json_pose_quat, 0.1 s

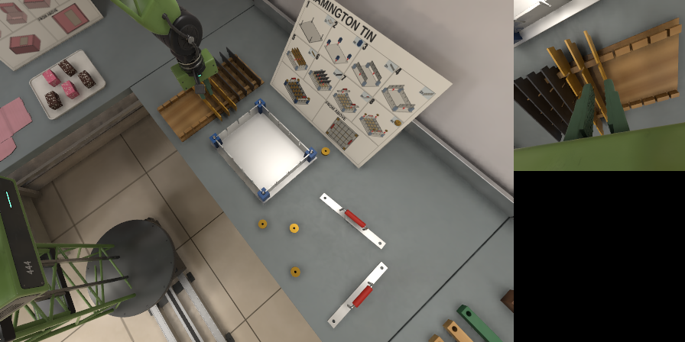R 795 136 941, 1 0 -100, -100 3 -1, 17. Base. Camera 707 -361 1556, 12 30 -95, 83 -56 -7
{"arm": {"position": [0.795, 0.136, 0.941], "rotation": [0.001, -0.695, 0.719, -0.003], "gripper": 0.017}, "base": [0.000, 0.000, 0.000]}

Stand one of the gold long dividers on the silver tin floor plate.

{"arm": {"position": [0.788, 0.168, 0.938], "rotation": [0.003, -0.729, 0.685, 0.002], "gripper": 0.016}}
